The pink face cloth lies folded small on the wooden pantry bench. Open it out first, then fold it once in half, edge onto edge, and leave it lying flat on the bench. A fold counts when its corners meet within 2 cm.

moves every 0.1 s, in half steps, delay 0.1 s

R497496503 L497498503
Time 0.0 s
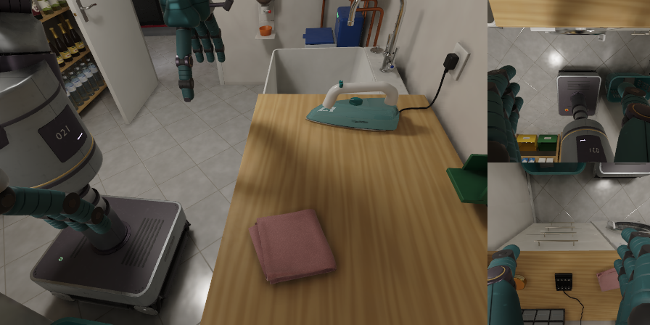C543 R423581283500600500518500598202t500381732i537616735m500616735r463616735e335439326 L460588444499600500482500402202t500620732i537383734m500383734r463383734e380431481

Ri500504499r500504499
Ri500517493r500517493
Ri500527487r500527487
Ri500536478r500536478
hold
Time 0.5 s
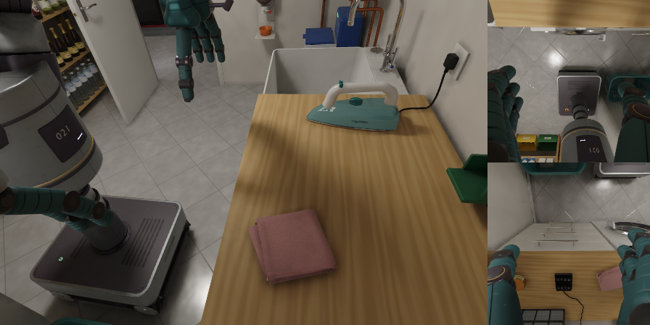C543 R423581283500600500518500598202t500381732i537638725m500616735r463638725e335439326 L460588444499600500482500402202t500620732i537383734m500383734r463383734e380431481

Ri500518487r500518487 L499496502
Ri500510492r500510492
Ri500506495r500506495
hold
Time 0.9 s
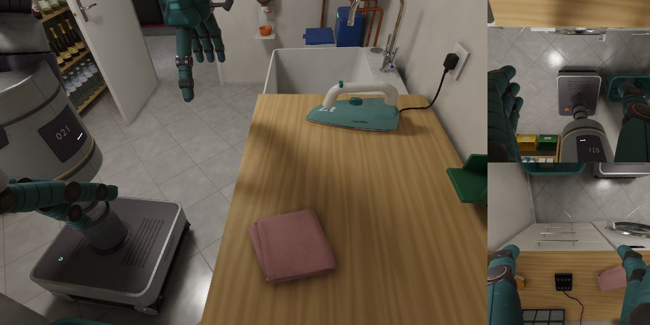C543 R423581283500600500518500598202t500380732i537662708m500616735r463662708e335439326 L460588444499600500482500402202t500620732i537383734m500383734r463383734e380431481

Li500497499r500497499
Li500483493r500483493
Li500472487r500472487
Li500463478r500463478
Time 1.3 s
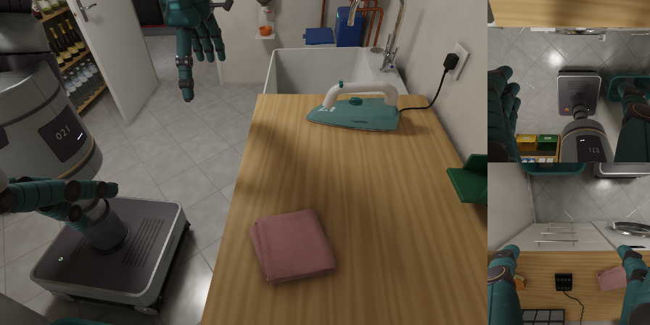C543 R423581283500600500518500598202t500381732i537664707m500616735r463664707e335439326 L460588444499600500482500402202t500620732i537367728m500383734r463367728e380431481

Li500474482r500474482
Li500481485r500481485
hold
hold
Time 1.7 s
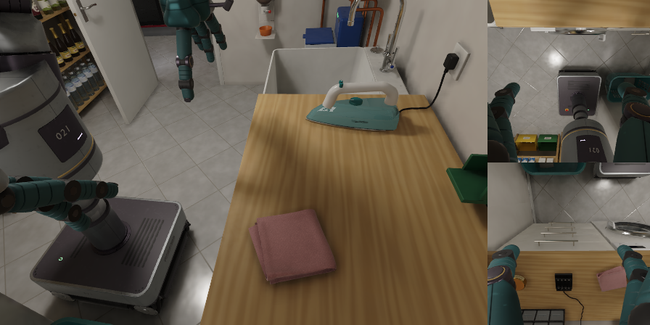C543 R423581283500600500518500598202t500381732i537664707m500616735r463664707e335439326 L460588444499600500482500402202t500620732i537338708m500383734r463338708e380431481

R503496505
R522502521500498500500t500506500m500494500
R545508540500494500500t500512500m500489500
R567514557500490500500t500511500m500489500
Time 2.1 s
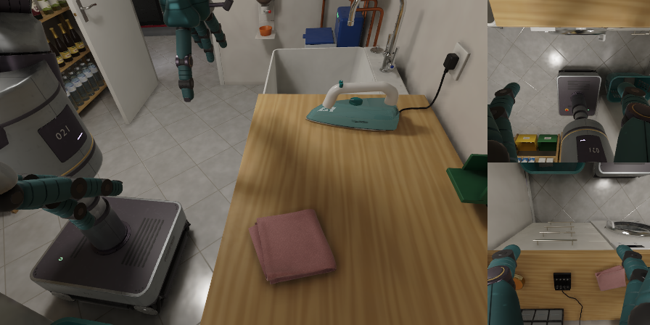C543 R427582286500600501516499599195t500387732i537664707m500610735r463664707e338441326 L460587444500600500482500402202t500619732i537336707m500383734r463336707e380431481

R581516566500488500500t500509499m500489499 L499498504
R584518571500490500500t500507499m500489499
R584518571498490499500t500506500m500489500
R582516570500488497500t500507500m500488500
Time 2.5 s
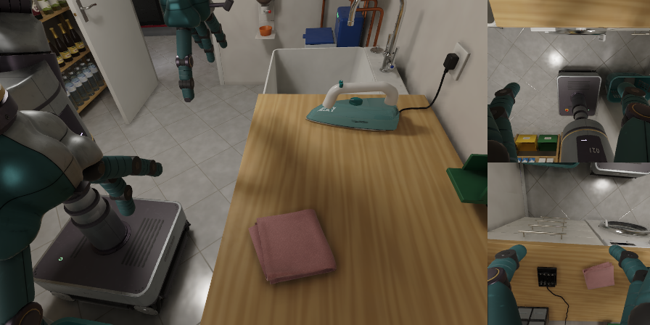C543 R444586299499600501509499600169t500397732i537664707m500595734r463664707e350446328 L460588444500600500482500402202t500619732i537336707m500383734r463336707e380431481

R582518570500488497500t500507500m500487500
R584520568500488497500t500508500m500488500 L499496502
R584522568500488497500t500508500m500488500
R584524568501488496500t500509500m500488500
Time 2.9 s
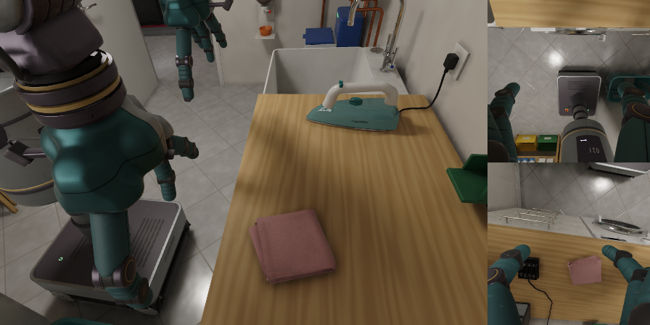C543 R461591313499600501501499600146t500406732i537664707m500580734r463664707e364454331 L460587444500600500482500402202t500619732i537336707m500383734r463336707e380431481

R582528567501488496500t500509500m500488500 L497498503
R579532567500488497500t500510500m500488500
R578536566500490497500t500510500m500488500
R576542565500492497500t500510500m500488500
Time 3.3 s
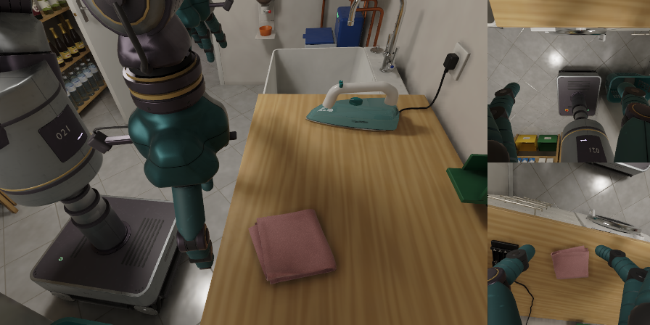C543 R478598326498600502493498600120t500417732i537664707m500565734r463664707e378465336 L460588444500600500482500402202t500619732i537336707m500383734r463336707e380431481

R576550562500492494500t500510500m500488500
R573556559500492494500t500511500m500488500
R567556557500492494500t500510500m500488500
R555548547498492496500t500510500m500488500
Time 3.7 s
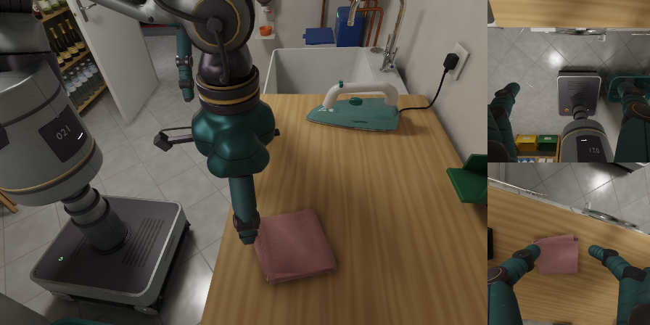C543 R493610339498600503487497599094t500428732i537664707m500550735r463664707e392479343 L460588444500600500482500402202t500619732i537336707m500383734r463336707e380431481

R541536535498494496500t500511500m500488500
R523518519t500512500m500490500
Rt500512500m500495500
Rt500512500m500497500
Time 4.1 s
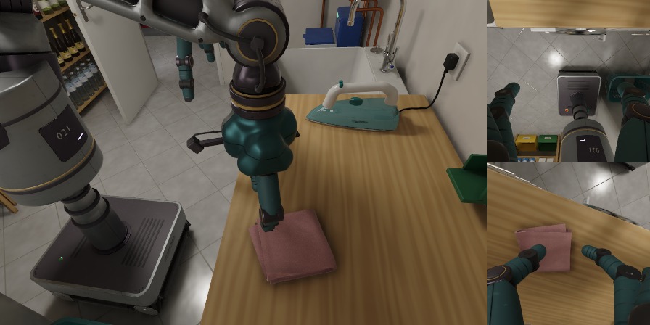C543 R500615344498600502485498599068t500441732i537664707m500538734r463664707e397486347 L460588444500600500482500402202t500619732i537336707m500383734r463336707e380431481

Rt500512499
Rt500513499
Rt500513500
R497496500t500501500i500499501m500496500r500499501
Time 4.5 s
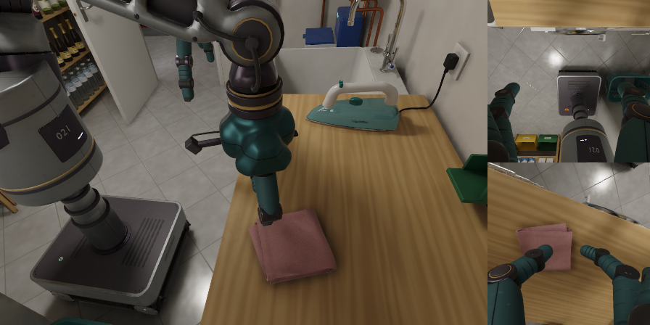C543 R500615343499600502485498599053t500456732i537664707m500537734r463664707e396485346 L460588444499600500482500402202t500619732i537336707m500383734r463336707e380431481

R496494502t500502499i500494505m500492498r500494505
Rt500503500i500501500m500501500r500501500
R496494502i500501500m500499499r500501500
Rt500501500i500503497m500505501r500503497
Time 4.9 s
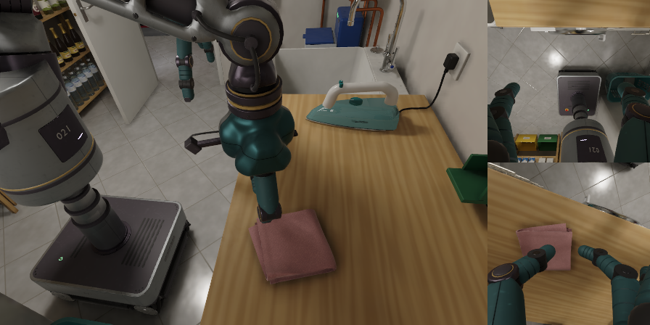C543 R499615343500600502485498599047t500459732i537664707m500534734r463664707e396484346 L460588444499600500482500402202t500619732i537336707m500383734r463336707e380431481

Rt500500501m500501500
R500508500t500501500i500502498m500503501r500502498
R501526498t500502500i500504497r500504497
R504550495500498500500i500504496r500504496
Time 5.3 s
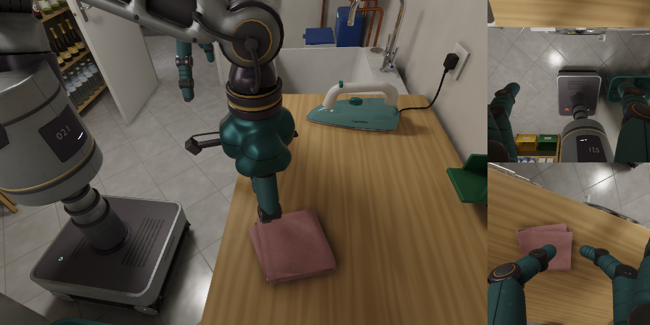C543 R500617343499600502484498599048t500460732i537660710m500536734r463660710e397486346 L460587444499600500482500402202t500619732i537336707m500383734r463336707e380431481

R508566494i500504496r500504496
R510568495
R507560498500500497500
R503546500
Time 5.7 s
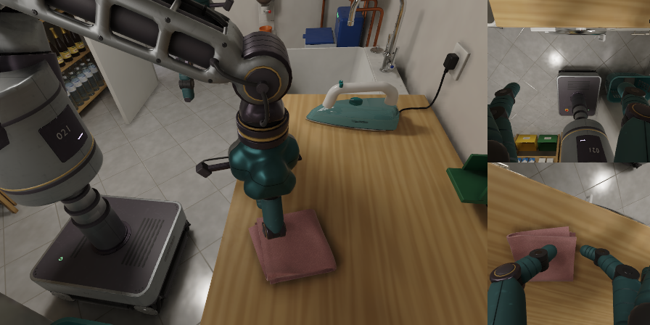C543 R501631342498600503484497599048t500461732i537664707m500536735r463664707e401497346 L460588444500600500482500402202t500619732i537336707m500383734r463336707e380431481

R497536500
R497524500
R496516505
hold
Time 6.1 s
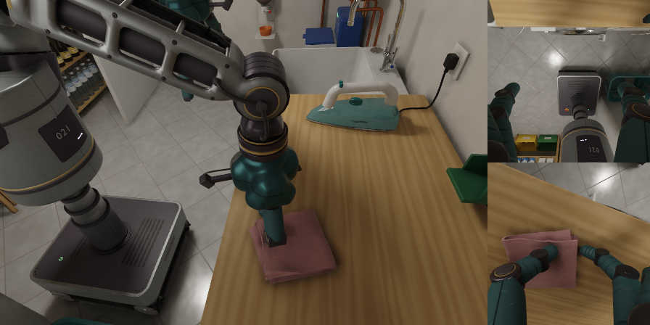C543 R502635341500600501484499599045t500463730i537664707m500536735r463664707e401498346 L460587445500600500482500402202t500619732i537336707m500383734r463336707e380431481

R498514506t500497502
Rt500496502
hold
R497508503507498501500t500497502m500499500
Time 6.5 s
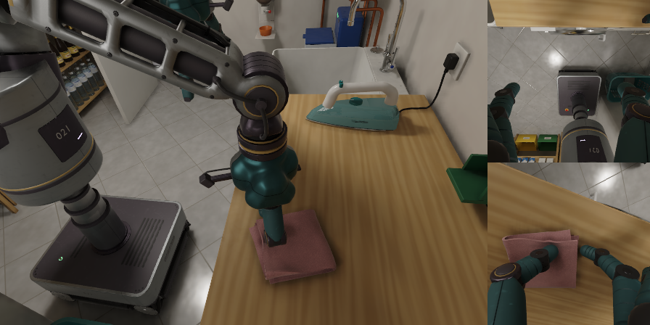C543 R502635341500600500484500599045t500463731i537664707m500536735r463664707e401498347 L460588444499600500482500402202t500619732i537336707m500383734r463336707e380431481

R498500499509498502500t500500501i500498502m500495499r500498502
R497496495512500502500t500499501i500501500m500498500r500501500
R498498493514500502500t500502501m500495500
R498498490514500502500t500507501
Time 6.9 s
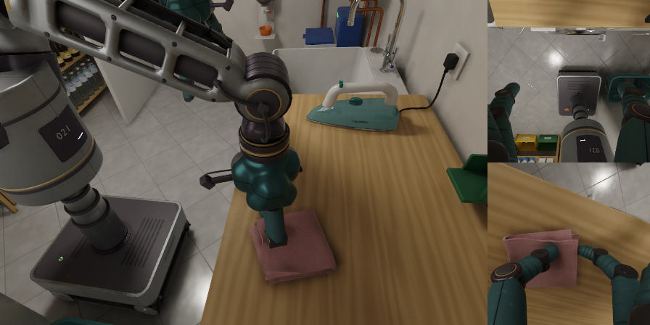C543 R502634340499600505484495599040t500465731i537665706m500533734r463665706e401500344 L460588444499600500482500402202t500619732i537336707m500383734r463336707e380431481

R498500490514500502500t500502501m500496500
R499500492514500502500t500505501m500492500
R499502492513500500500m500495500
R498502493510500501500t500507501m500492500
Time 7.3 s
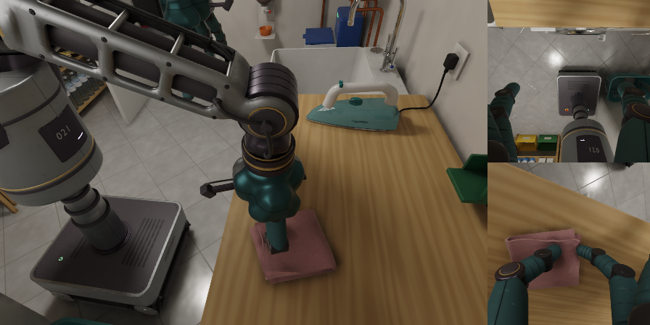C543 R502634337498599513484487598025t500472731i537664707m500526734r463664707e401506340 L460588444500600500482500402202t500619732i537336707m500383734r463336707e380431481

R498504496t500503501m500495500
R498506496t500503501m500495500
R498506496t500503501m500495500
R497506497t500502501m500495500
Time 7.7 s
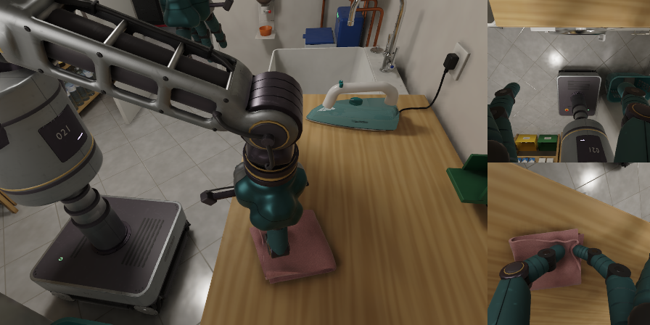C543 R503634336498599515484485598013t500479731i537664707m500520735r463664707e401508339 L460587444499600500482500402202t500619732i537336707m500383734r463336707e380431481

Rt500502501m500495500
Rt500502501m500494500
Rt500502501m500494499
Rt500502501m500493499
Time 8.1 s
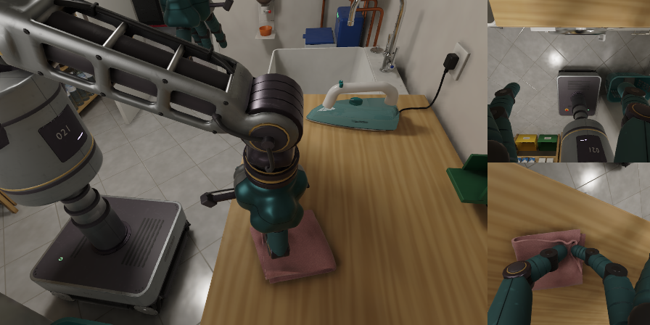C543 R503634335498599515484485598005t500483731i537664707m500516735r463664707e401508339 L460588444499600500482500402202t500619732i537336707m500383734r463336707e380431481

Rt500498501m500493499
R499496504t500501500m500496498
R502482501t500504499i500497502m500490496r500497502
R504466498t500508497i500492507m500486493r500492507
R508454496t500509497i500488510m500485494r500488510
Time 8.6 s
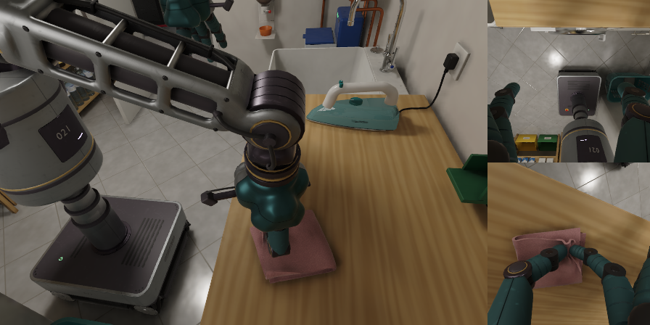C543 R503631335498599515484485598003t500483731i537657713m500514735r463657713e401508339 L460588444499600500482500402202t500619732i537336707m500383734r463336707e380431481

R510448495i500490508r500490508
R507454495i500491507r500491507
R504468498i500493505r500493505
Ri500495503r500495503
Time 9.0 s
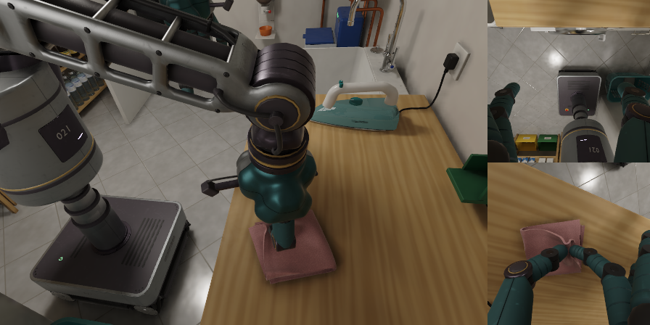C543 R505623333498599515484484597002t500483732i537644723m500513735r463646722e401506340 L460587444499600500482500402202t500619732i537336707m500383734r463336707e380431481

R497494503r500497502
Rr500497502
Rr500496503
Rr500497502
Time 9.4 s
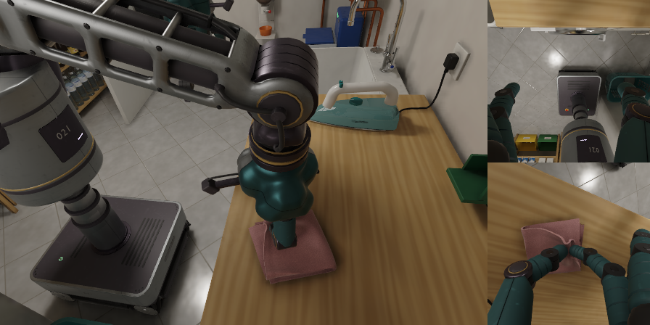C543 R506623333498599516484484597002t500483732i537636728m500513735r463641725e401506340 L460588444499600500482500402202t500619732i537336707m500383734r463336707e380431481

Ri500506496r500500499
R496494505
Rr500499500
Rr500492504
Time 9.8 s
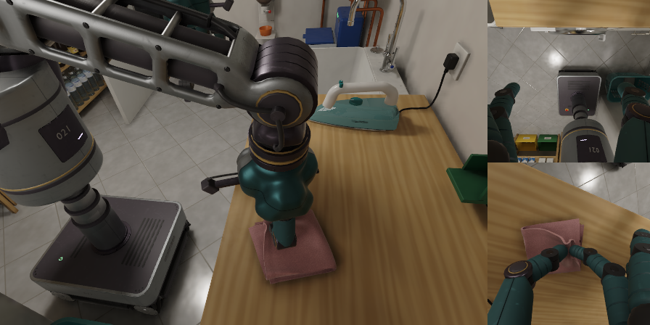C543 R505623334498599516484484597002t500483732i537637728m500513735r463640725e401506340 L460588444499600500482500402202t500619732i537336707m500383734r463336707e380431481

Rr500491505
Rr500492504
R497492503r500494503 L500498500498502499500t500497500m500503500
R496474505503502497500r500495502 L511502483497510495500t500492500m500509500
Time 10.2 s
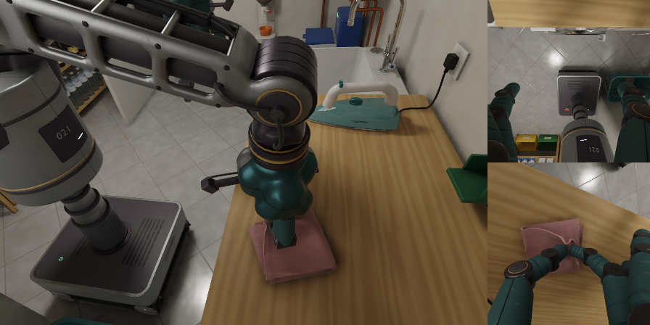C543 R505622334498599516484484597002t500483732i537637728m500513735r463630730e401506340 L460588444500600500481500402202t500619732i537336707m500384735r463336707e380431481

R495450509505504494500r500495502 L524508463492518491500t500488500m500512500
R495430509505504491500r500496501 L532514446489526485500t500490500m500511500
R494422510505504491500 L539516441487530484500t500492500m500511500
R494420510508506491500 L541516443486530483500t500494500m500511500
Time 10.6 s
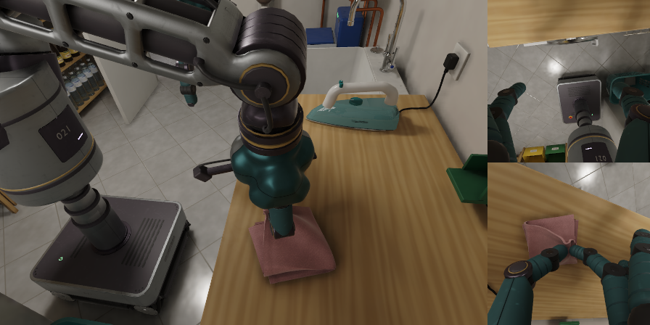C543 R505611335504598518486483597002t500483732i537637728m500513735r463624732e395494337 L467591434507600493465496406178t500606733i537336707m500399735r463336707e383434481

R495422512508506491500 L542516441484530481500t500494500m500511500
R495424512508506491500 L541516443484530481500t500493499m500511500
R495422512508506491500 L541516443483530483500t500492499m500511500
R495422512508506491500 L539514444483530483500t500492500m500511500
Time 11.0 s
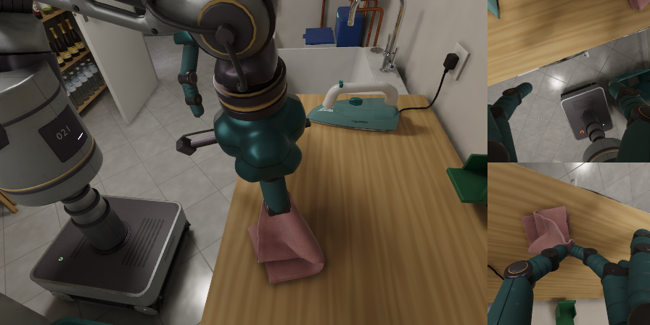C543 R505596337512597522489479597002t500483732i537637728m500513735r463624732e387481333 L476595422515597482444494417156t500597732i537336707m500413735r463336707e389438482

R496422515508504491500 L538516446483530483500t500492500m500511500
R494424516509504489500 L538514449481530482500t500491500m500512500
R496424515509506489500 L539514451481528482500t500491500m500512500
R496424515509508489500 L537512453483528483500t500490500m500512500
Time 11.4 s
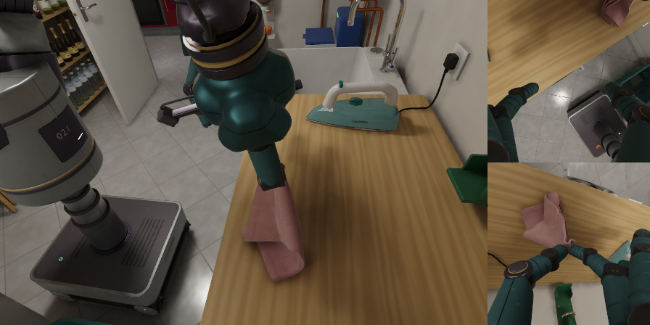C543 R505581340521594526491476597002t500483732i537637728m500513735r463624732e378471331 L485599410520593470427494432132t500588732i537336707m500428735r463336707e398445487

R496422517510506488500 L536512452483530483500t500490500m500512500
R494422516510506488500 L536514454483530483500t500490500m500512500
R494424516509506489500 L536514454481528482500t500490500m500512500
R494430516508506491500 L532512459483526483500t500490500m500512500
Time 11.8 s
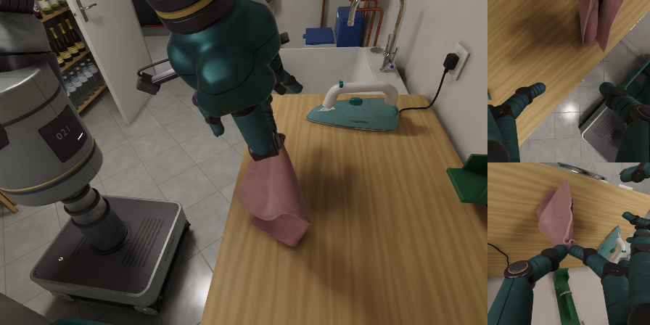C543 R505566343530591530494471595002t500483731i537637728m500513735r463624732e369461329 L492602400522588457413497450106t500577732i537336707m500442735r463336707e407456495

R496442515508504491500 L528508466485522487500t500490500m500512500
R497462510 L517502480489514491500t500490500m500512500
L506498492t500489500m500512500
Lt500488500m500513500
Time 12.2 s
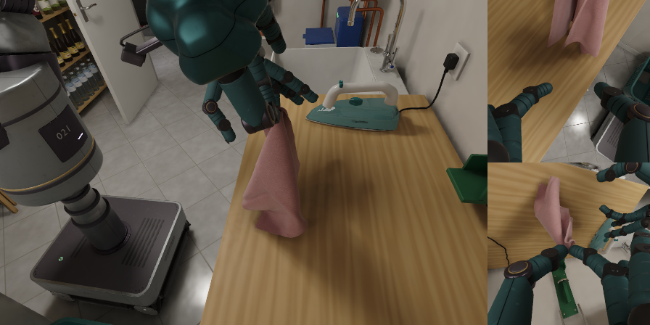C543 R505558345535588532495468595002t500483731i537637728m500513735r463624732e365457328 L497603394522583450408501461080t500565732i537336707m500457735r463336707e412463501

L497498503497498500500t500488500m500513500
Lt500488500m500506500
Lt500488500m500505500
L496494502t500487500
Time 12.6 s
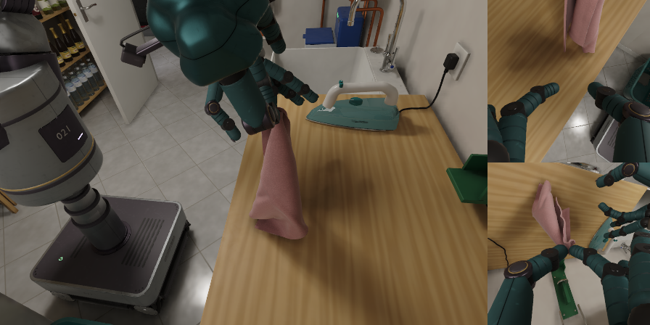C543 R505559345534588532494468594002t500483731i537637728m500513735r463624732e365458328 L497604394522583449408500460055t500551732i537336707m500468735r463336707e413464502

L495492503t500487500
Lt500487500
Lt500498499m500503499
Lt500492497i500505505m500515495r500505505
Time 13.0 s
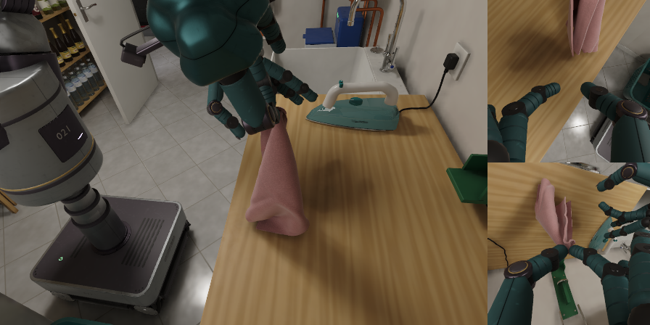C543 R505558345534588532494468594002t500483731i537637728m500513735r463624732e365458328 L496603395523583449408500460039t500538732i537336707m500470735r463336707e412463502

Lt500495500i500499500m500499500r500499500
Lt500494499i500502501m500504499r500502501
Lt500488497i500504503m500512496r500504503
Lt500499500i500497497m500495501r500497497
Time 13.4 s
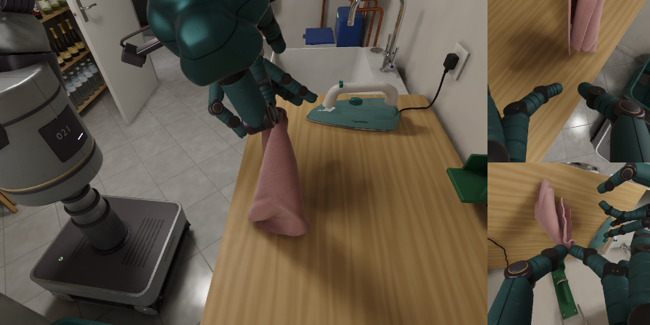C543 R505559345534588532494468594002t500483731i537637728m500513735r463624732e365458328 L496603395522583449408500460024t500531730i537343713m500479732r463343713e412463502

Li500494494r500494494
Lt500504502i500493494r500493494
hold
Li500496496r500496496
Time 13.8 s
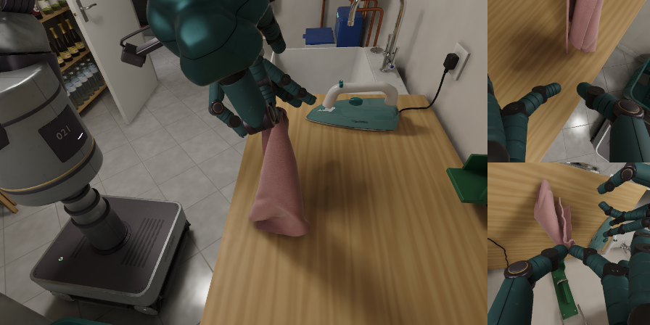C543 R505559345534588532494468594002t500483731i537637728m500513735r463624732e365458328 L496603395522583449408500460033t500532731i537341712m500471734r463341712e412463502

Li500494494r500494494
L499498502t500499500i500495495m500501500r500495495
L506506487500502500500t500496500m500504500
L514518468500504500500
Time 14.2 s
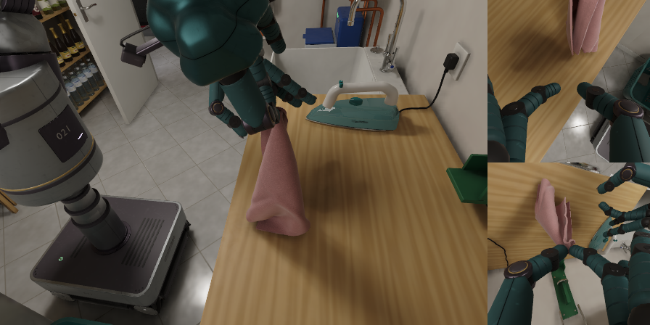C543 R504558345534588532494468594002t500483731i537637728m500513735r463624732e365458328 L497604394522583449408500460032t500531731i537342712m500472734r463342712e413464501

L525530445500506500500t500496499i500495496m500506498r500495495
L533536433500508500500t500500501i500494494m500500501r500494494
L531534432498506499500t500496499i500496496m500506498r500495495
L528528440500504497500t500489496i500503503m500517494r500499499
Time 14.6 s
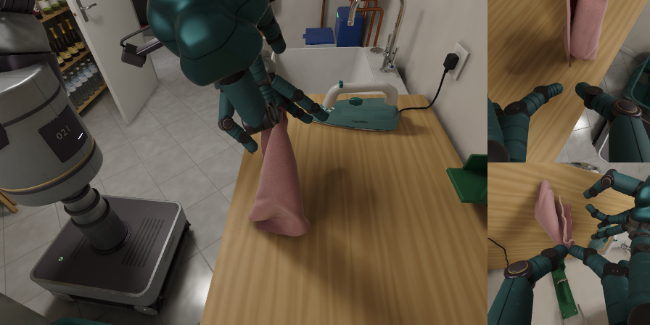C543 R505559345534588532494468595002t500483731i537637728m500513735r463624732e365458328 L503611381518583448406498466025t500528731i537338708m500475734r463343713e420476492

R495494503 L520516449t500499500i500499499m500501500r500493494
L516508453t500503502i500498498m500493503r500493494e517540462
L513504456498498496500r500494494e513534466
L513506463t500503501r500497497e510530467
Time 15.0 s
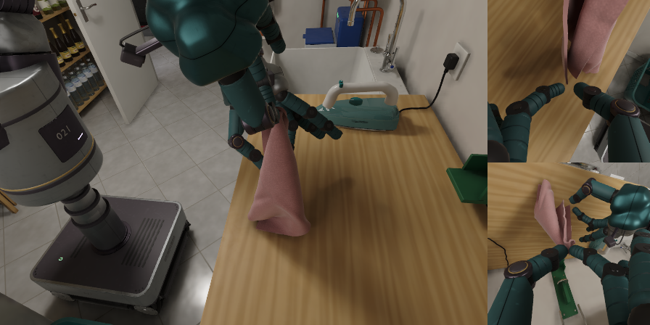C543 R504558345534588532494468595002t500483731i537637728m500513735r463624732e365458328 L507614370517584448406499467023t500527732i537336707m500476734r463338709e424483483

L509502477e506522474
Lr500498498e505514488
Lr500499499
Lt500498500m500501500
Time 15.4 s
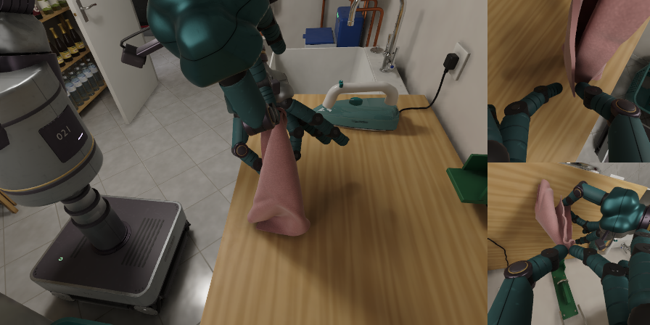C543 R505559345534588532494468594002t500483731i537637728m500513735r463624732e365458328 L509615367518583448406500466025t500528732i537336706m500475734r463336707e424484481

Lt500495500m500505500
L499496502
Lt500495500m500505500
Lt500496499i500502502m500507498r500501501
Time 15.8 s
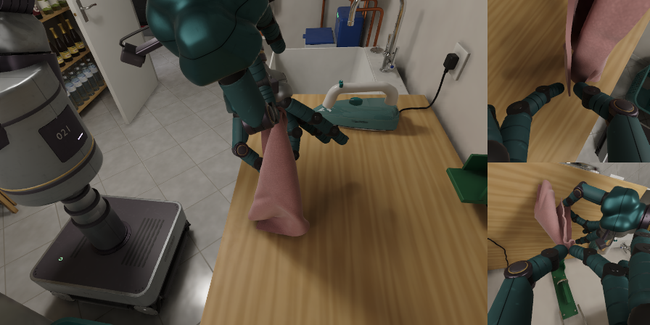C543 R505559345534588532494468594002t500483731i537637728m500513735r463624732e365458328 L508615367519583448406500466016t500523732i537336706m500479734r463336707e424484481

Lt500499500i500500501m500501500r500499500
Lt500496499i500501501m500506498r500501501
Lt500489496i500507506m500516494r500507506
Lt500498501i500500499m500502501r500501500
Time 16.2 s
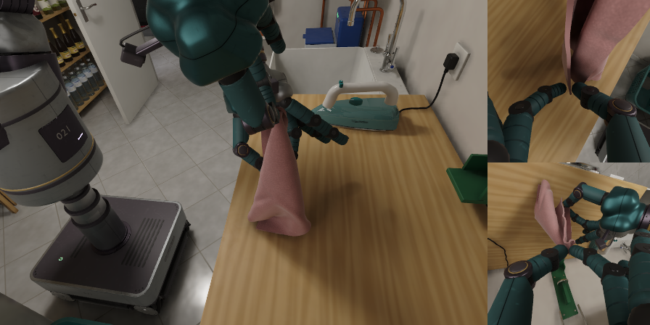C543 R504559345534588532494468594002t500483731i537637728m500513735r463624732e365458328 L508615367519583448406500466002t500518730i537341711m500488732r463341711e424484481

Lt500498502i500495495m500499503r500495495
Lt500493498i500494495m500509497r500494495
Lt500481491i500499499m500528486r500499499
Lt500472486i500506504m500541477r500506504
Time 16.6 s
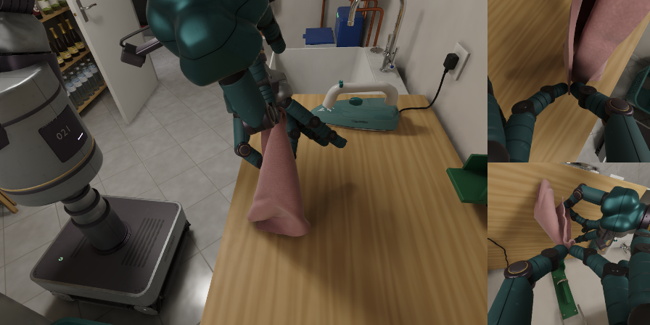C543 R505559345534588532494468594002t500483731i537637728m500513735r463624732e365458328 L509615367519583448406500466000t500516731i537341711m500488733r463341711e424484481

Li500511508m500540478r500511508
Li500510508r500510508
Li500511507r500511507
Li500511507r500511507
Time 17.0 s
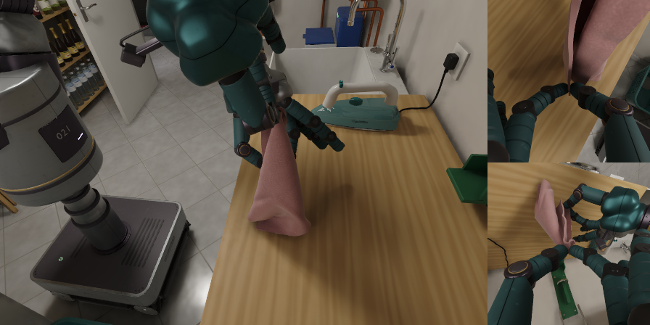C543 R505559345534588532494468594002t500483731i537637728m500513735r463624732e365458328 L509615367519583448406500466000t500516731i537354721m500489733r463354721e424484481

L497494503i500508505
Li500510506r500510506
L495488512r500509505
L491480523i500506503
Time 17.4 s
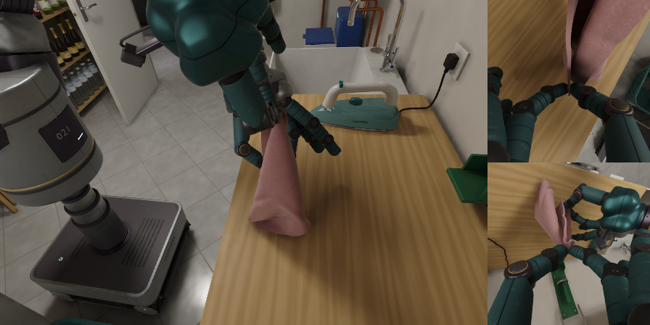C543 R505559345534588532494468594002t500483731i537637728m500513735r463624732e365458328 L508615367519583448406500466000t500516731i537366729m500489733r463366729e424484481

L490474531i500503501r500504502
L488474529i500503501r500504502
L490484521i500504502
Li500505502r500503501
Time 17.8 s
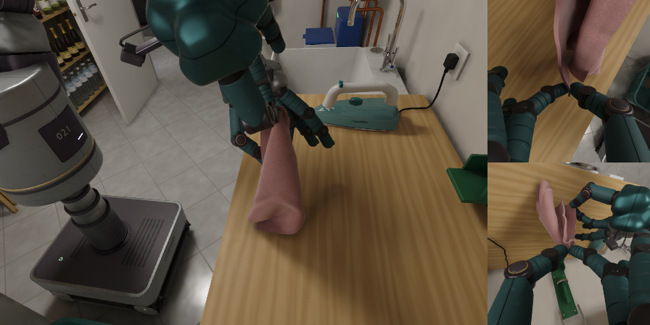C543 R504558345534588532494468594002t500483731i537637728m500513735r463624732e365458328 L507610373520583447406501466000t500516731i537371730m500489733r463371731e422479486

hold
Li500503501r500502501
R497496503 L499496502r500503501
L497494503i500501500
